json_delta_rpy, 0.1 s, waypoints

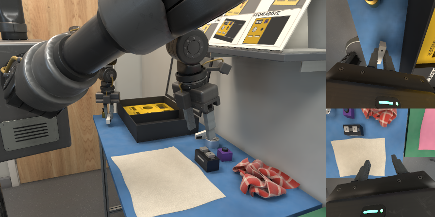R 397 -379 212, 26 0 -97, 0 -100 0, 60. L 406 296 45, -1 0 -100, 87 -49 -1, 15. Base. Camera 24 -784 434, 52 80 -30, 84 -54 1

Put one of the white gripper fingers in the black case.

{"right": {"position": {"x": -0.1, "y": 0.0, "z": 0.7}}, "left": {"position": {"x": 29.8, "y": 23.7, "z": 58.0}, "rotation": {"roll": 0.0, "pitch": 0.0, "yaw": 4.6}, "grip": 0.00}, "base": {"forward": 0.2, "left": 0.0, "turn_left": 0.0}}
